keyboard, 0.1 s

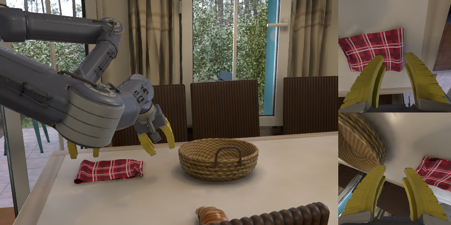R -32 354 1040, 28 84 46, -94 33 -4, 46. L -289 383 1060, 0 100 0, -99 0 -16, 51. Camera 1225, 0 22 97, 100 2 0

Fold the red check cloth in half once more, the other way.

R> a8 f3 i3 q1 j2 x1 L> x1
